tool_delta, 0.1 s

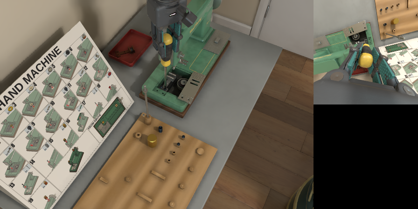R 20 610 617, 0 100 0, -88 0 -47, 27. Base. Camera 840, -1 82 57, 100 1 0

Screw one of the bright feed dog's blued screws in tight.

R501500502500500515473 B500500500
